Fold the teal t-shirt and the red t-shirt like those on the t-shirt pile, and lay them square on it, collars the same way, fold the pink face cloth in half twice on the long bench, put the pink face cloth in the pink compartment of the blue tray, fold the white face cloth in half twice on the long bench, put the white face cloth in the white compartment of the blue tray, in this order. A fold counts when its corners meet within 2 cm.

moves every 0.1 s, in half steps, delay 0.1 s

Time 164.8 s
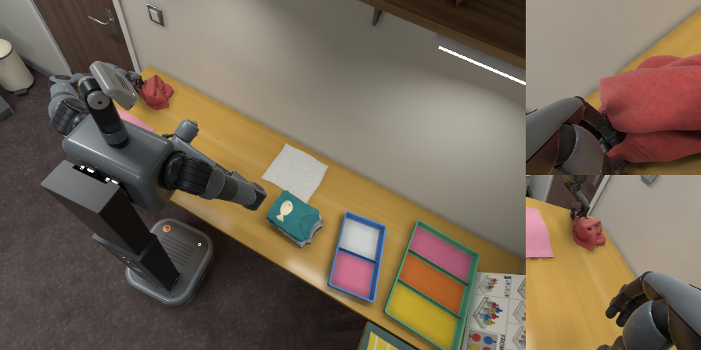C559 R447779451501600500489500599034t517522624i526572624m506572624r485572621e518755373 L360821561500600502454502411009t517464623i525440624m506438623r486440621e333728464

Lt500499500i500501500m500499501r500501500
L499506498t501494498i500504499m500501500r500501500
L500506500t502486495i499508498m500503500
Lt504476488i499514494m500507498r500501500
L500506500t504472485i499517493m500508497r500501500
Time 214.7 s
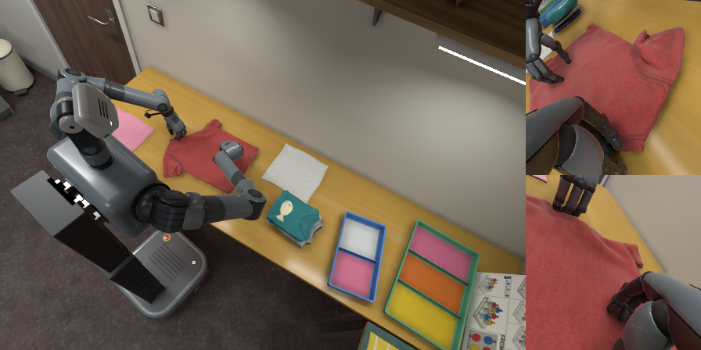C559 R488820458501600500472500596050t517513624i527580625m506580625r484580621e516736355 L421820486483598511417479551014t516469624i525438625m506438625r486437621e343720464

L503476508
L506464511
L509460512i500499500
L516462522497498499500
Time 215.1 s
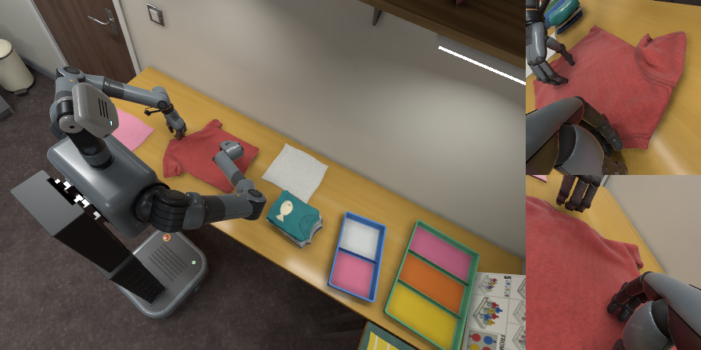C559 R488820458501600500472500596050t517513624i527580625m506580625r484580621e516736355 L421816487483598512417479551014t516469624i525439625m506438625r486437621e342718465

L527464533t500502500i500498500m500498500r500499500
L539466549499496498500i500498500r500498500
L551466564499494498500
L557464575499492496500t500502500i500497500m500497500r500497500e563506520
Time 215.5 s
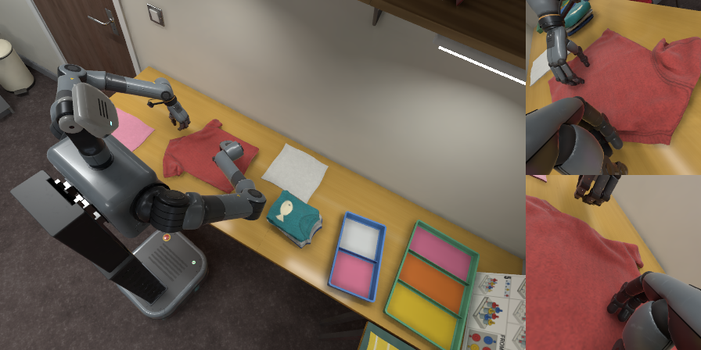C559 R488820458501600500472500596050t517513624i527580625m506580625r484580621e516736355 L427808494484598510416481550017t516470624i525437625m506437625r486436621e346717466

L561466580499492496500i500498500m500498500r500499500
L563468585499492496500t501504500i500496500m500496500r500497500
L565470585499492496500t501502500i500499500m500499500r500499500
L562474577499492496500t500503500i500497500m500497500r500496500
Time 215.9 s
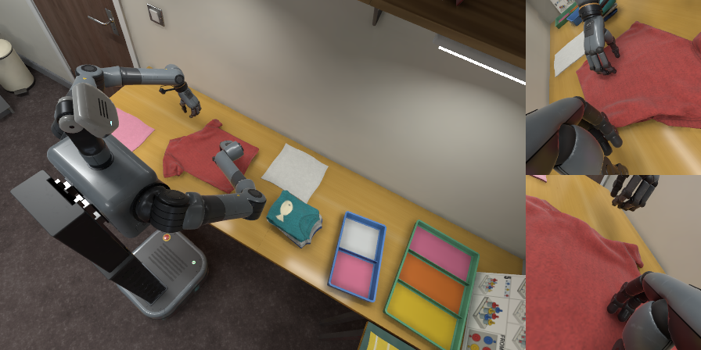C559 R488820458501600500472500596050t517513624i527580625m506580625r484580621e516736355 L439801511486599508412484545022t516472624i525434625m506434625r486434621e361719470

Rt501500500 L553480564499494498500i500499500m500499500r500498500
L535486544501496497500t500503500i500497500m500497500r500497500
L521490528
L508496516502498499500
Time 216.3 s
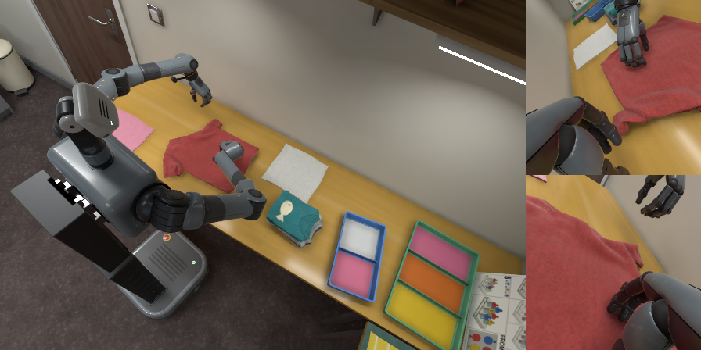C559 R489820458501600500472500596050t517513624i527580625m506580625r484580621e516736355 L451796524488599505410487542028t517475624i525431625m506431625r485431621e383720470

hold
Rt499500500i500500501
L500500500
L499500498t500499500i500501500m500501500r500501500
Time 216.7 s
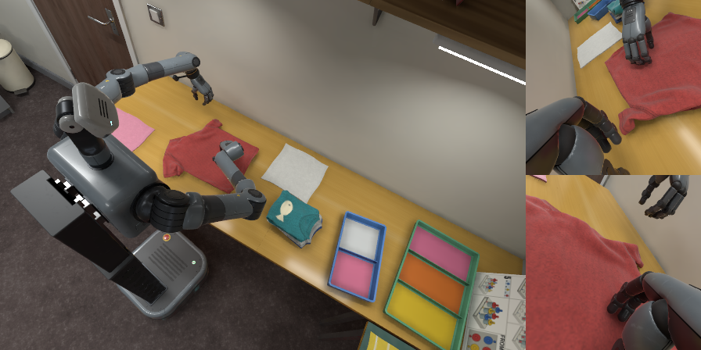C559 R488820458501600500472500596050t517513624i527580625m506580625r484580621e516736355 L452796526488599506410487541031t517477624i526430625m506430625r485430621e386720469

L495502493502502499500
Ri500501500 L489506483503506501500t500498500i500502500m500502500r500502500
L481512465504510501500e434498507
Ri500501499 L473516450506512500500t500497500i500502500m500503500r500502500
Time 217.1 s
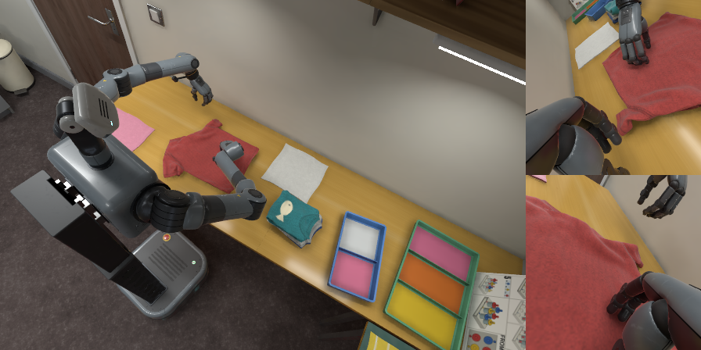C559 R488820458500600500472500596050t517513623i527580625m506580625r484580621e516736355 L451796524488599507411486543028t517476624i526431625m506431625r485431621e382720470

L464522437508514499500t500495499m500502500r500502500
L457524430508518499500t501488497i500505499m500503499r500504500
L453528425508518499500t500499500i500501500m500501500
L453530424508518499500t500492498i500505499m500503499r500503500e426488489
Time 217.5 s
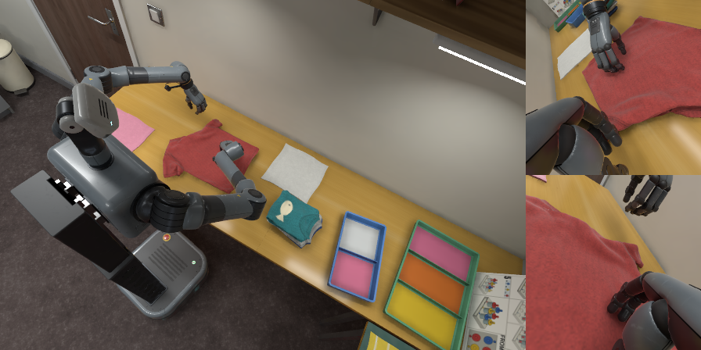C559 R488820458501600500472500596050t517513623i527580624m506580625r484580621e516736355 L443800512489598515416483551020t517470623i525434624m506434625r486434621e363720470

L456530427508518499500t499503501i500500501m500502500e436486487
L464530437506516498500t500499500i500501500m500501500r500502500e451490488
Rm500499500 L474530452504510499500t501490497i500506498m500504499e466500489
Rm500499500 L481530466502506499500t500499500i500502500m500501500e479508490
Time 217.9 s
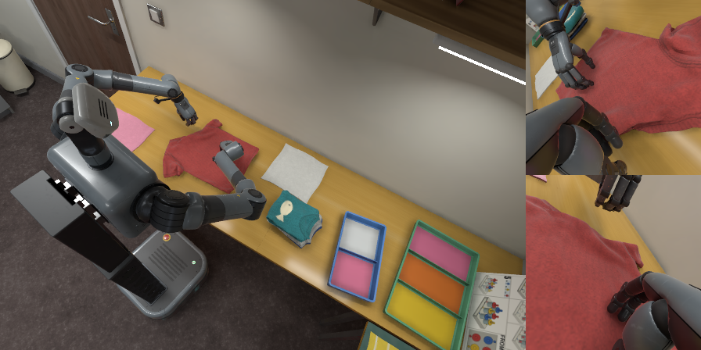C559 R488820458501600500472500596050t517513623i527580624m506580625r484580621e516737355 L434807497493597523422480560015t517468623i525436625m506436624r486437621e349717468

Rt501500501m500499500 L496532478502504499500t501491497i500506498m500503499e496512495
Rm500501500 L508534482t499507502i500498501m500500501
Rm500501500 L515532484t500499500i500501500m500501500
Ri500500501 L516528486t501493498i500503499m500503499
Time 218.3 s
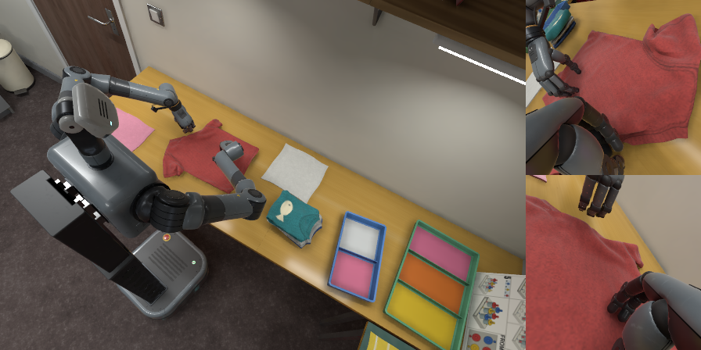C559 R488820458501600500472500596050t517513624i527580624m506580625r484580621e516736355 L433814491494597524424480562005t518461621i525441623m506438624r486438621e348720466

L509524490t500505501i500498501m500499500
Rt500500499i500499500 L502520495m500499501
L502514499m500498501
L504508499
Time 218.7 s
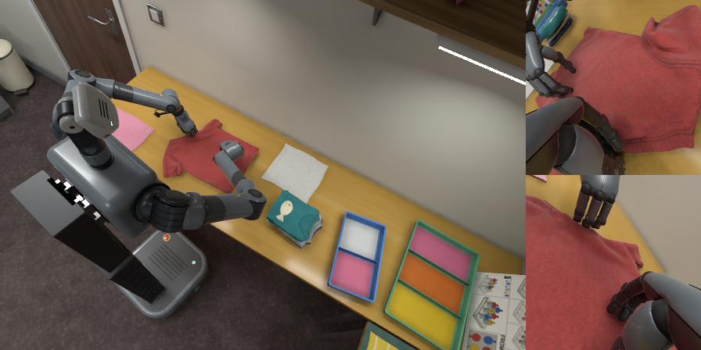C559 R488820458501600500472500596050t517514624i527580625m506580624r484580621e516736356 L435819489494597524424480562010t517465622i525439624m506438624r486438621e350723466

Rm500499500 L502504499
hold
L499502503
L496502508500498500500
